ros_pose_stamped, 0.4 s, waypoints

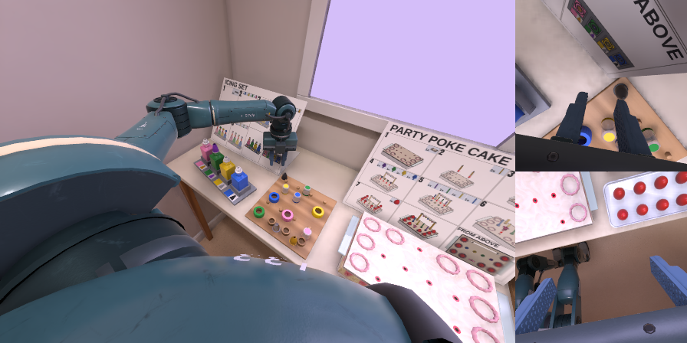R 300 -361 293, 0 0 -100, 0 -100 0, 110. L 514 284 90, 0 -1 -100, 60 -80 0, 32. Base. Head 38 46. Camera 93 50 534, 55 43 -72, 62 -79 0
right_pose: {position: {x: 0.3004, y: -0.3609, z: 0.2928}, orientation: {x: 1.000, y: 0.000, z: 0.000, w: 0.000}}
right_gripper: {position: 0.1100}
left_pose: {position: {x: 0.5138, y: 0.2845, z: 0.0903}, orientation: {x: 0.949, y: 0.314, z: -0.001, w: 0.002}}
left_gripper: {position: 0.0321}
base: {forward: 0.0000, left: 0.0000, turn_left: 0.000}
head: {pan: 0.664, tilt: 0.804}

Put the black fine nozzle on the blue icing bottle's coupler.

right_pose: {position: {x: 0.3003, y: -0.3609, z: 0.2927}, orientation: {x: 1.000, y: 0.000, z: 0.000, w: 0.000}}
left_pose: {position: {x: 0.5308, y: 0.2490, z: 0.0610}, orientation: {x: 0.949, y: 0.315, z: 0.002, w: 0.000}}
left_gripper: {position: 0.0302}
base: {forward: 0.0000, left: -0.0002, turn_left: 0.000}
head: {pan: 0.662, tilt: 0.804}
